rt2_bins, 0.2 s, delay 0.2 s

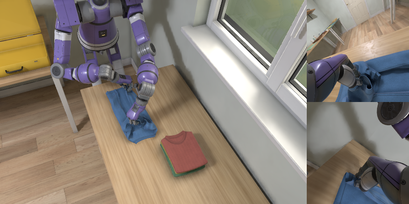R 365 37 828, 0 9 -100, 6 99 9, 0, tips 14 40 123, 22 52 126, 2 50 125, -13 47 121. L 626 -10 846, -5 10 -99, -42 90 11, 0, tips 15 -38 125, 21 -51 126, 5 -50 125, -12 -47 122. Base. Camera 1406 -272 2013, -57 27 -77, 39 92 3

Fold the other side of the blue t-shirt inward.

0 128 129 128 125 128 128 255 128 128 128 128 128 128 128 128 128 128 128 128 128 125 128 125 126 131 255 128 128 128 128 128 128 128 128 128 128 128 128 128 128 128
